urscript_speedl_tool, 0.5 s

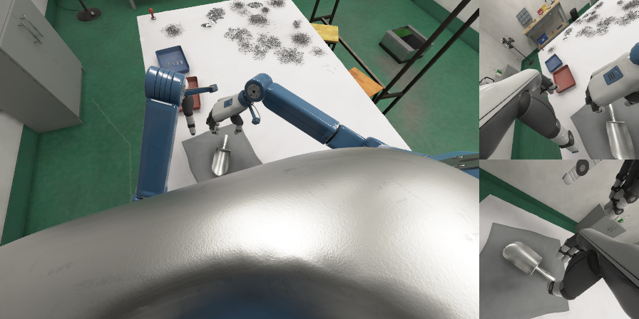R -59 762 525, 0 100 1, -100 -1 5, 66, tips 21 23 177, 30 110 178, 5 110 178, -18 111 173, -39 113 155. L -192 600 495, 0 100 0, 30 0 -95, 136, tips 21 15 175, 30 -148 177, 6 -149 178, -18 -150 173, -40 -147 146. Camera 1634, 0 89 45, 100 0 0

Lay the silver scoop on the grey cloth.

speedl(in_tool([-0.007, -0.020, -0.039, 0.00, 0.00, 0.00]), a=5) # right
rq_move(132) # right
set_thumb([0.000, 0.000, 0.000]) # right
set_index([0.000, 0.000, 0.000]) # right
set_middle([0.000, 0.000, 0.000]) # right
set_ring([0.000, 0.000, 0.000]) # right
set_little([0.000, 0.000, 0.000]) # right
speedl(in_tool([0.000, 0.000, 0.000, 0.00, 0.00, 0.00]), a=5) # left
rq_move(0) # left
set_thumb([0.000, 0.000, 0.000]) # left
set_index([0.000, 0.000, 0.000]) # left
set_middle([0.000, 0.000, 0.000]) # left
set_ring([0.000, 0.000, 0.000]) # left
set_little([0.000, 0.000, 0.000]) # left
